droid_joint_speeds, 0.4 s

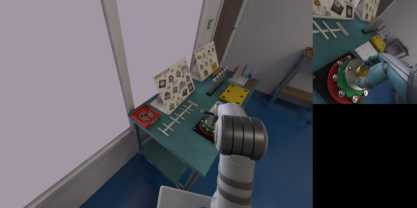R joints -17 28 -26 103 0 18 21, 562 -69 885, -3 1 -100, 91 -41 -3, 37, tips 11 15 105, 20 64 105, 5 64 105. Torso joints 503. Base. Camera 21 176 1481, 72 15 -68, 20 -98 0

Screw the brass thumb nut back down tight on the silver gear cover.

[1.65, 0.33, 1.57, -0.39, 0.89, 0.61, -2.83, 0.54, 0.000, 0.000, 0.000, 0.000, 0.000, 0.000, 0.000, 0.000, 0.000, -0.001, 0.000, 0.000, 0.000]
